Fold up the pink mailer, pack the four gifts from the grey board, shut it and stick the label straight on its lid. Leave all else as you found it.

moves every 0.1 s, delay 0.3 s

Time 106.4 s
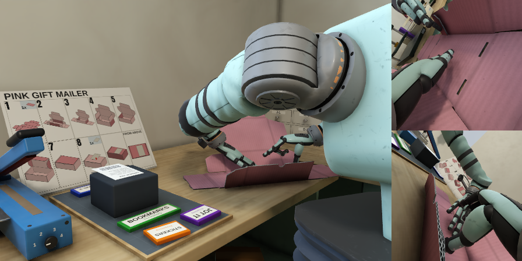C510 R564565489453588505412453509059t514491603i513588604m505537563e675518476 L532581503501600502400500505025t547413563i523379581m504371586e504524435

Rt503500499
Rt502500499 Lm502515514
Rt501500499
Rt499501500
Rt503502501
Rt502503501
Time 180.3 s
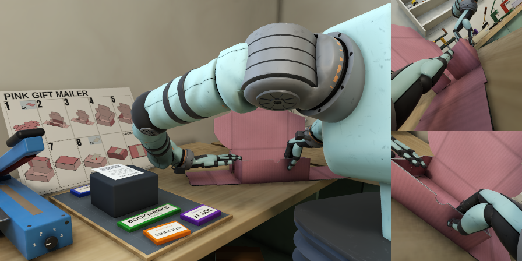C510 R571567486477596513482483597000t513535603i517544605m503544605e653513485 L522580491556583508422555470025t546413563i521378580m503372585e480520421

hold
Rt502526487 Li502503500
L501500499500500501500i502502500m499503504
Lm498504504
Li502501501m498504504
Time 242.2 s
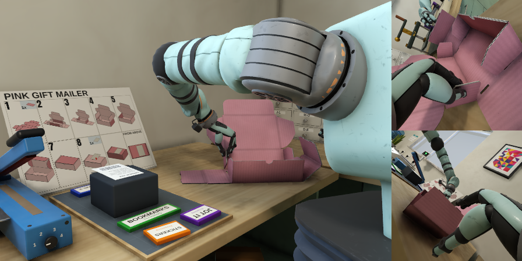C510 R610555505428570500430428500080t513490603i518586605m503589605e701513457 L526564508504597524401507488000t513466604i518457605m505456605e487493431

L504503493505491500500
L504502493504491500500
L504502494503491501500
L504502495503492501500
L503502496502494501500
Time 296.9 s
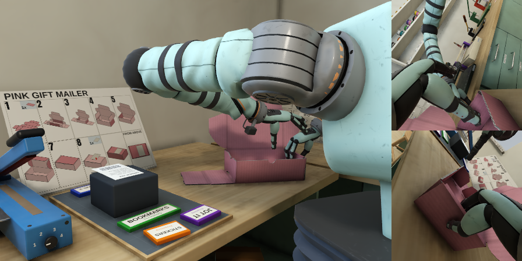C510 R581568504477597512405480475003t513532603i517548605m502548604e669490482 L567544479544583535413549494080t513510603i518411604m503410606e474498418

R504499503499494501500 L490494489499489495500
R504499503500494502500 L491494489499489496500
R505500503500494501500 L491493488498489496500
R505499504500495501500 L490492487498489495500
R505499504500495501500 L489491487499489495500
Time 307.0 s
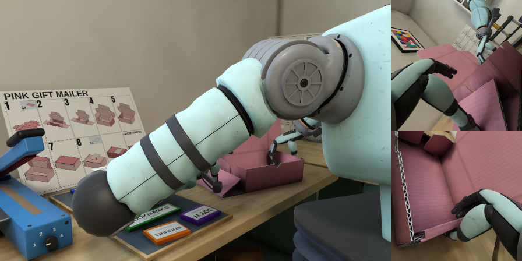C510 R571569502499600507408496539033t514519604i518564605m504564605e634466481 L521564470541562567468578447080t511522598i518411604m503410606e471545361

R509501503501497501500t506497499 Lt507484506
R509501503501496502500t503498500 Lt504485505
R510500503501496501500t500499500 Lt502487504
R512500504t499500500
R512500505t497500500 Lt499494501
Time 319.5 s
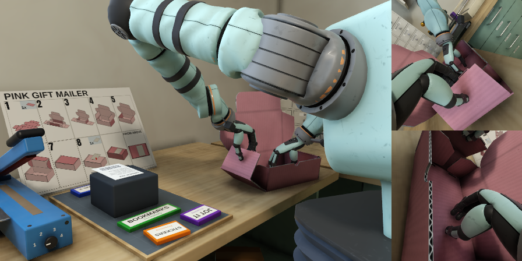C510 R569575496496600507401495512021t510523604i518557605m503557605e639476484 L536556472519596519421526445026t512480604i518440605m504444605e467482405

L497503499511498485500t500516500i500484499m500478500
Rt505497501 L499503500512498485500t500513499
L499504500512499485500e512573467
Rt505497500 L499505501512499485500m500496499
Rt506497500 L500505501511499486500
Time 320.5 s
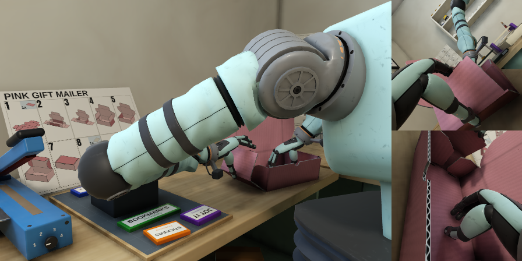C510 R569575497496600506401495512023t511521604i518557605m503557605e640476484 L535559472557565550449576461080t512511603i518411604m504410605e468539377

Rt507498501
hold
hold
Rt508497502
hold
hold
Rt508497501
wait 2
Rt509496500
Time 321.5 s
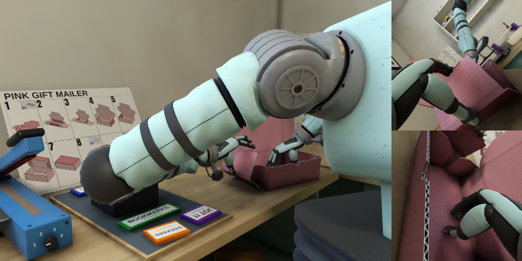C510 R569575497496600506401495512022t512522604i518557605m503557605e640476484 L535559472558564551449577461080t512511603i518411604m504410605e469539376

hold
R501505498
hold
hold
R502505497
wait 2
Rt509497501
L499503499502500498500
L497506498503500496500
L499504500503499496500
Rt509496502 L503501502503499497500
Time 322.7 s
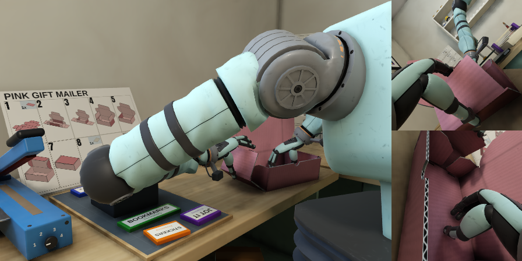C510 R569575497496600506401495512023t513522604i518557605m503557605e640476484 L535560472558563551450578462080t512511603i518411604m504410605e470541376

L504500504502500497500
L504499505502500497500
Rt508496501 L503497503502500498500
L503495502502501498500
L503494502
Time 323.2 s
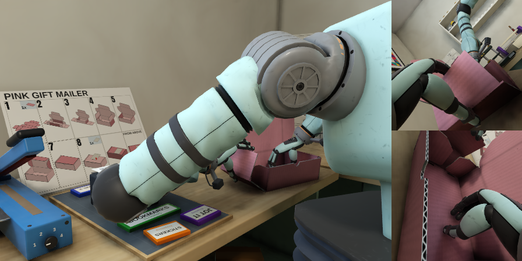C510 R569575497496600506401495512022t513522605i518557605m503557605e640476484 L535561474562556555456583466080t512511603i518411604m504410605e474547375

Rt508496500 L503493502501501498500
L504491502501502498500t500499500
R502505497 L506491502501502499500
L507492503500502500500
Rt507495500 L508493505500502501500
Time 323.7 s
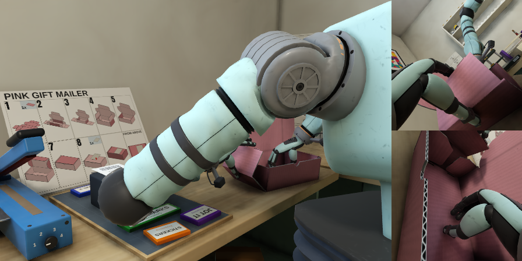C510 R569575497496600506401495512022t513522605i518557605m503557605e640476484 L537558475565552555458585469080t513511603i518411604m504410605e475548377

R501505498 L509493506499502502500t501498501
L510494506498502502500
Rt505496501 L510495505499503503500
L510496504498503503500t499496501
R502505498 L506497502
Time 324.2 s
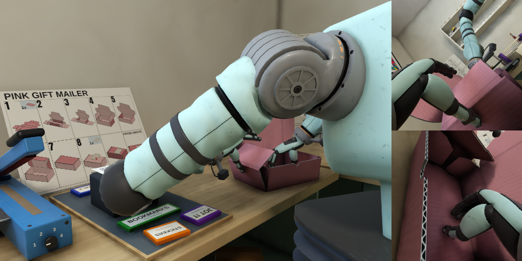C510 R569575497496600506401495512024t514521604i518557605m503557605e640476484 L541555478566554551455584469080t514512603i518411604m504410605e474545383

L503498501500500501500
Rt504497502 Lt500496501
Lt500495501
hold
R502506498t503497501 Lt500495501
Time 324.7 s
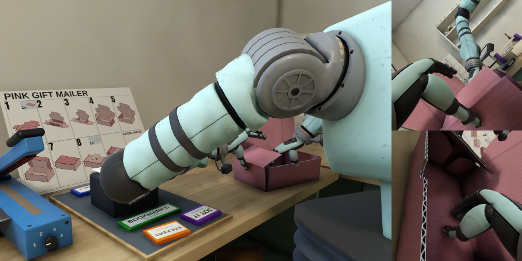C510 R569575497496600506401495512023t514521604i518557605m503557605e640476484 L544555479566557549452582469080t513512603i518411604m504410605e473543386

Lt500495501
R502506498 Lt500496500
Lt500497500
R502505498t503496501
hold
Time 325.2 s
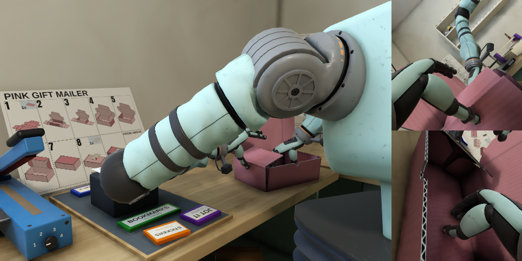C510 R569575497496600506401495512023t514522605i518557605m503557605e640476484 L544555479566557549452582469080t513507603i518411604m504410605e473543386

hold
Rt503496500
hold
hold
Rt503496501
hold
R502505499t502496501
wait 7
Rt502496502
hold
hold
hold
hold
hold
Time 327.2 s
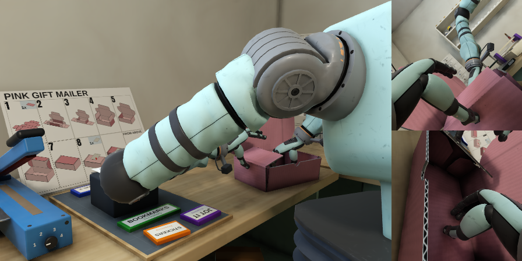C510 R569575496496600506401495512022t513522605i518557605m503557605e640476484 L544555479566557549452582469080t513507603i518411604m504410605e473543386

Rt502496500
R502505499
Rt501495500
hold
hold
R502505499
Lt501498501
hold
hold
hold
L501499500
hold
Lt500498500
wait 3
Rt502496502
hold
hold
Rt502496501 L501503500499501501500t500493503i500505501m500503500
L501506500499502502500t500494502i500511501m500509500
L501507500498501503500t500496501i500514501m500512500
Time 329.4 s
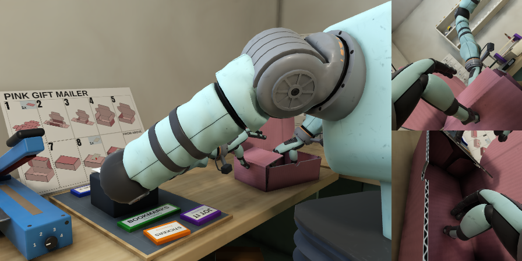C510 R569575496496600506401495512023t513522605i518557605m503557605e640476484 L544555479566557549452582469080t513507603i518411604m504410605e473543386

L502506500496500505500t500501500i500512500m500512500
L502506500495500507500i500504500m500511500
Rt502496500 L502506500495501509500i500504500m500505500
L503504501494501511500i500499500m500501500
L504502502493500511500t500492501i500504500m499500500
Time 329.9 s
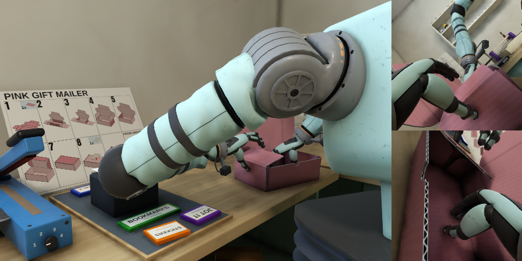C510 R569575496496600506401495512022t513522605i518557605m503557605e640476484 L544558478563564545446577466067t513504605i518426605m504423605e471539389

L504500502493500511500
L504500503493500512500i500504500m500501500
L505501502493500512500t500494501i500504500m500502500
L505501501492500512500
L504501502492500512500t500495500i500503500m500502500
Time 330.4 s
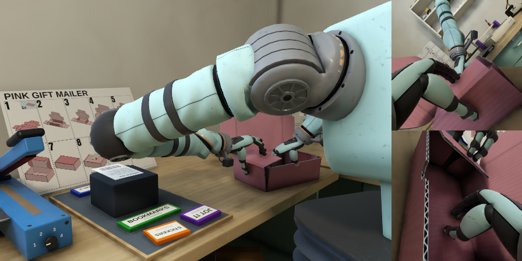C510 R569575496496600506401495512023t513522604i518557605m503557605e640476484 L545561479548580536432560458061t513502605i518429606m503426605e466520399

L503502503493500512500
L503503502493500512500i500503500
L503503502492500512500t500497500i500504500m500502500
R501506499t502496502 L503504502492500512500i500505500
L502505502493500512500t500498500i500504500
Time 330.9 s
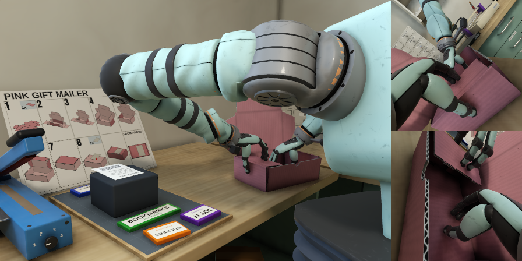C510 R569575496496600506401495512023t513522604i518557605m503557605e640476484 L546563480529593524421538451055t513498605i518431606m503429605e471495414

L501503501495500508500t500498500
Rt502496501
R501506499
R501505499 L500501500
hold
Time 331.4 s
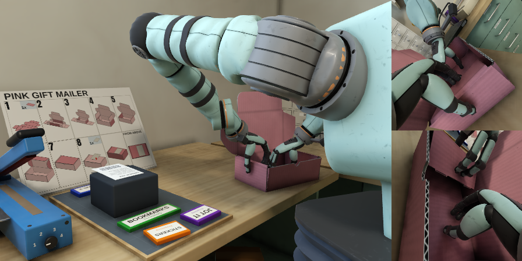C510 R569575496496600506401495512022t513522605i518557605m503557605e639476484 L547565480513598514417518448051t513495605i518433605m503430605e481480424

hold
L500504499499500503500
L499507499497500505500
L499507499496500506500
L499506498496500506500t500497500i500504500m500503500
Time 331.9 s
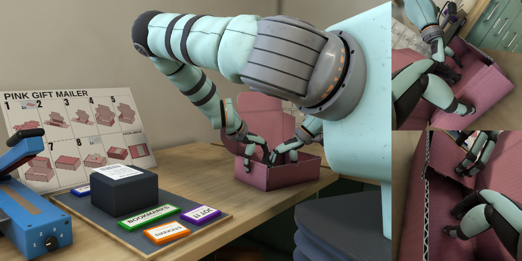C510 R569575496496600506401495512022t513522605i518557605m503557605e640476484 L546565480512598513416517448050t513495605i518433605m503430605e482479425

L501497500501500498500
hold
Lt500497499i500504499m500503499
Rt501495501 Lt500496499
Li500505499m500503500
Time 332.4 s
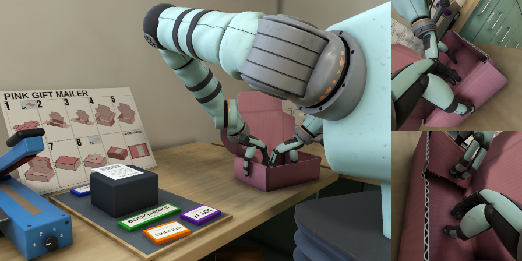C510 R569575496496600506401495512022t513522604i518557605m503557605e640476484 L546567480508599510416512447046t513493605i518436606m503433605e484478426

Lt500495499i500506499m500504500
L500500499500500501500t500494500
L500502499499500503500t500493500i499506500m500503500
L500503498498501504500t500492500i499507500m500503500
L499504498498501504500t500491499i500507499m500503500
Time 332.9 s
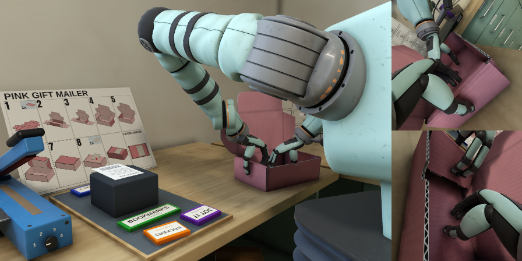C510 R569575496496600506401495512023t513522605i518557605m503557605e640476484 L546567480508599511416513447041t513492604i518438605m503437605e484478426

L498504498498500504500t501491499i500509499m500504500
L498503498497500504500t501490499i500509498m500505500
L499502498497500504500t501490499i500510498m500505499
L498502498498500503500t500489498i500511497m500505499
L498502498499500503500t501489498i500511497m500505499
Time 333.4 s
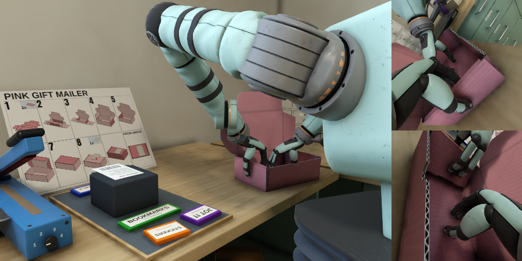C510 R569575496496600506401495512023t513522605i518557605m503557605e640476484 L544569479501600507415505448030t513485604i518442605m503441605e489474429

L498501498499500503500t501489498i499511497m500505499
L499500498498500503500t501490498i499511497m500504499
L498501498498500503500t501488497i499513496m500505499
L497501498498500502500t501488497i500514496m500506499
Rt501495500 Lt501487497i500515495
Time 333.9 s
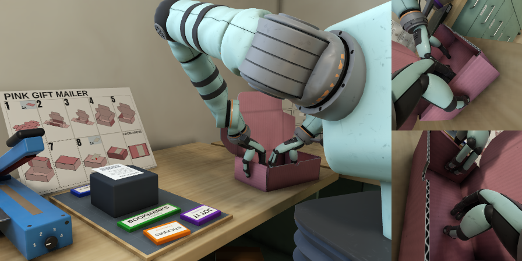C510 R569575496496600506401495512023t513522605i518557605m503557605e640476484 L543570478495600504415498448018t513478603i518448605m503447604e493471431

Lt501487496i499516494m501507497
Rt501494501 L498502498500500501500t501485496m501508497
R500505499 Li498516494
hold
hold
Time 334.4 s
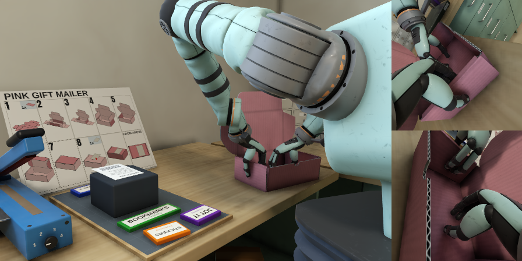C510 R569575496496600506401495512021t513523603i518557605m503557605e640476484 L543570478493600502415495448017t513477604i518448605m504447604e494470431

hold
Rt500494501 L497500498t502481494i500518493m500508497
R501505499 L497498497t503479492i500519492m500509496
L496497497t503478492i500520491
Rt499493502 L496496498t503478492i501521491m500510495
Lt503477491
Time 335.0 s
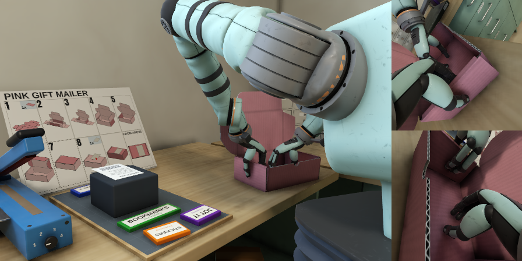C510 R569575496496600506401495512021t514523604i518557605m503557605e640476484 L543570478492600502415495448016t512477604i516448605m504448605e494469431

Rt498491502
Rt497490502 Lt504474490i502523490m501512496
hold
Rt497490502
Rt497491502 Lt502477490i499519491m500508497
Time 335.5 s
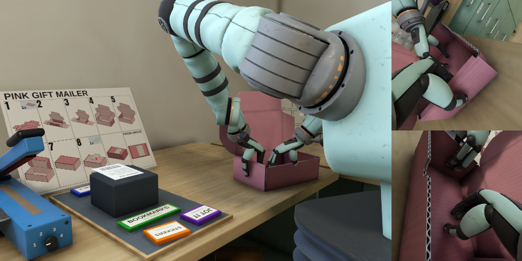C510 R569575496496600506401495512020t514524604i518557605m503557605e640476484 L542570477492600502415494448007t512474603i515454604m503453602e494469430

Rt497491501
Rt497490501
hold
Rt496490501
R501498499t497496501i500497500m501497500
R501492498501497501500t499502501i500495500m501495500
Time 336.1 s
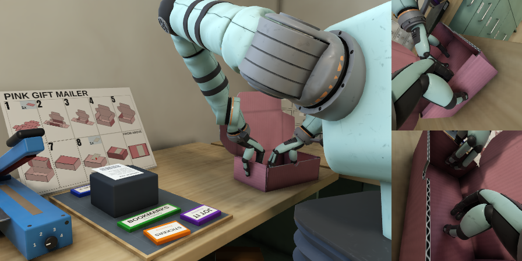C510 R569575496496600506401495512021t514523604i518557605m503557605e640476484 L542570477492600502415495448004t513472603i517456604m503456603e494469430

R501486497502493502500t501506500m500495500
R502480495503492503500t501508499i500495500m500495500
R501477494503492503500t501508499i500495500m500495500
R497480491503491504500i500495500m500495500
R494483488504489505500i500495500m500494500 Li499517491m501508496
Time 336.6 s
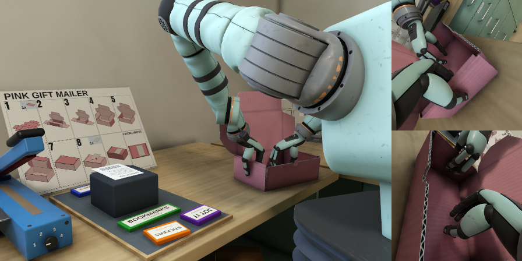C510 R569570496493599508400492504015t513525605i518552605m503552605e644473484 L542569478492600502415494448004t513473603i517457604m503456603e494468430

R493484486504487506500t500504500i500495500m500494500 L500499499
R492485486503487506500i500494500m500494500
R493486486503487506500t499504500
R494486486503488506500t500504500
R493486486504488506500t500504500
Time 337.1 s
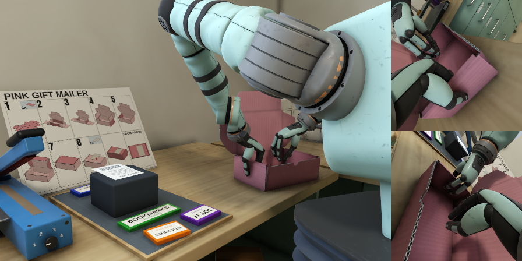C510 R566560490481597512403483482000t513532604i518545606m504544606e651473483 L542569477492600502415494448004t513473603i517457604m502456603e494468430

R492488486504487507500t500504499i500496499m500498499 Lm502508495
R488493483502486507500t501514494i499490495m500495497
R484498479501486508500t502520491i498485493m501493496
R482500477501486509500t504529483i497479489m501490494
R482499477501486509500
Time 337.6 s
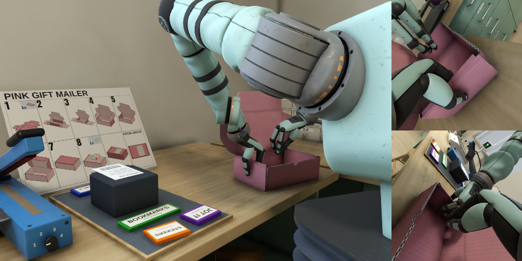C510 R561554482466593512413474457000t512535604i518542605m503541605e656481484 L542569477492600502415494448003t513473603i517457604m504456603e494468430

R481499477501485509500t505526485 Lm499509495
R481500477501486508500t505521489i498485492m501493496
R488500485501492505500t504517491i498488493m501494496
R496499495t504518490
Rt505525485i498483490m498491494
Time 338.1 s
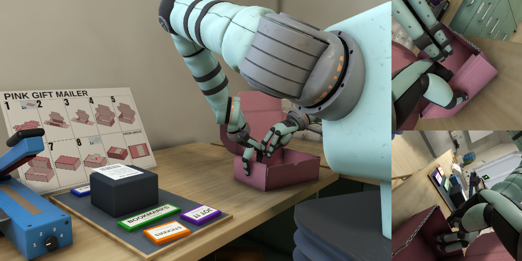C510 R550555469450587502434463435000t511540602i518538604m504540604e653496486 L542569478492600502415494448003t513473603i517457604m504456603e494468430

hold
hold
R499501499 Lt501487496i500509496m500505497
R499503499 Lt499500500i500501500m500501500
R499503499 Lt500501500i500499500m500499500
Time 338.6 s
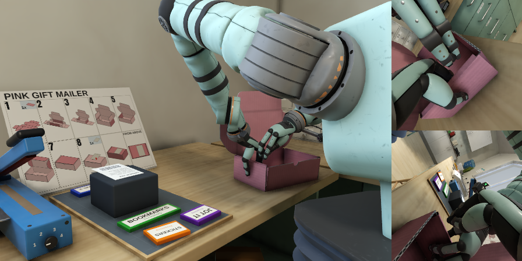C510 R549555468449586501436462433000t511540602i517538604m504541604e652498486 L542569477492600502415494448003t513473603i517457604m503456603e494468430

R500503499 Lt500501500i500498500m500498500
Li500499500
hold
hold
Lt500499499
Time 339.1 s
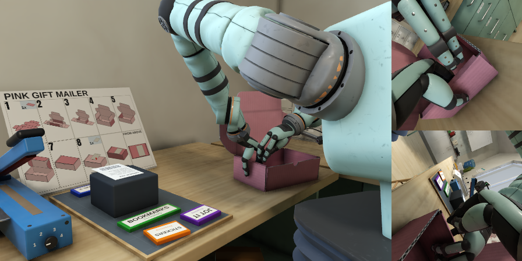C510 R548557468449586501435462434000t511540602i517538604m504540604e652499486 L542569477492600502415494448008t513476604i517454605m503454603e494468430

hold
Li499500499
L500498498
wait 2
Lt500498500i501499500m501497501
Lt501494499i501502499m501499501
R500500499 Lt501491499i501504499m501500501
R500503499 Lt501491498i500505498m500502500
R500505498
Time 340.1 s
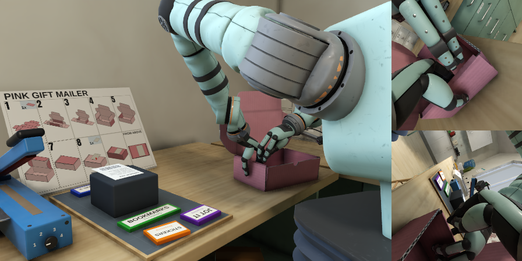C510 R548557468449586501435462434000t511540602i517538604m504540604e652499486 L542569477492600502415494448009t513475603i517453604m503453604e494468430

R500505498 Lt500495499i500505499
R500506499t505519490i498485492m501490496 Lt500497500i500503500m500501500
R500508499t505518491i499488494m500493497 Lt500499500i500502500
Rt505519490i499488493m501493496 Lt501500500
R500508498t504513494i499491496m502496497 Li500501499m500499500
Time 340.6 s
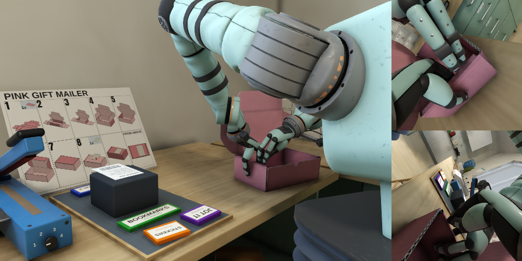C510 R548558468448586502436462433000t511540602i517538604m504540604e651501486 L542569477492600502415494448006t513472603i518454605m503453605e494468430

Rt505517491i499489494m502494496 Lt501500500
R500509498t506521488i499485492m501491495
Rt506522487i498484491 L500499499i500501500m500501500
Rt506523487i498484491 Lm500501500
Rt506522487
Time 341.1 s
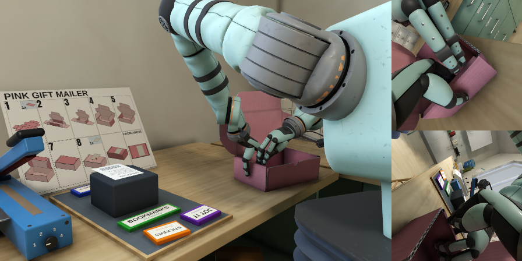C510 R548558469448585502436462434000t511540602i517538604m504541605e652502486 L542569477492600502415494448009t513474604i518453605m504452605e494468430

Rt506521488i498485491 Lt500501500i500501500
Rt505519490i498486493m502493496
Rt506519489i498486492
Rt506520489
Rt505513493i499491495m502495497
Rt505518490i498487493m502493496 Lt500498500i500495500m500496500
R500509498t506523486i498484490m502491495 Li500494500
R501506498 Lt500495500i500499500m500504500
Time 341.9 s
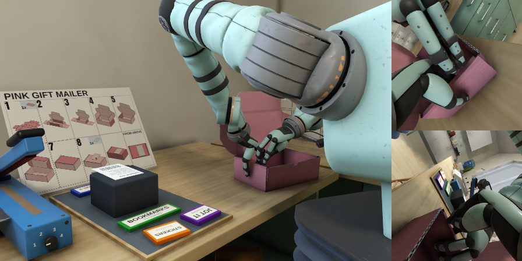C510 R548558468448585502436462434000t510541602i517537604m502540604e652502486 L542569477492600502415494448009t513475604i518453605m504453605e494469430

R503501498m502491495 Li500499500m500504500
R506495498m500490494 Lt500499500
R507488499i498485491 Lt500495499i500503499m500501499
R507485499 Lt501483494i499511496m500505497
R505485499 Lt503472487i499518492m500509495
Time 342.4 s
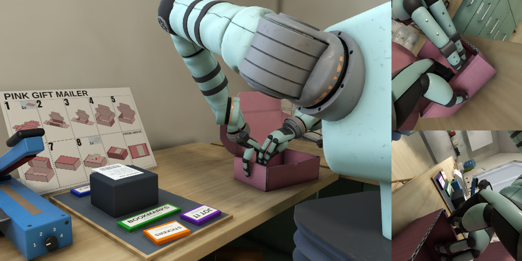C510 R549558468449586501435462434000t511541602i517536603m505541605e653500486 L542570477492600502415494448008t513472605i518450605m503453605e494468430

R503489500m502491495 Lt504471485i499517492m501511494
Li498517492
Rt506521487 Lm501511495
hold
Rt506520488i498486492 Lt503473486
